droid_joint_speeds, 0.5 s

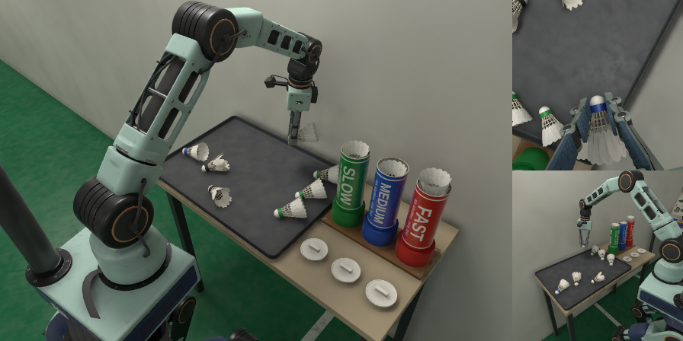R joints 8 44 3 78 6 59 48, 617 -29 139, 1 12 -99, 84 53 7, 25. Torso joints 280. Camera -214 -517 845, 60 46 -66, 56 -82 -6

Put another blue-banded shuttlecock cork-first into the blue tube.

[-0.33, -0.45, -0.33, 0.30, -0.45, -0.11, 0.43, 0.85, 0.000]
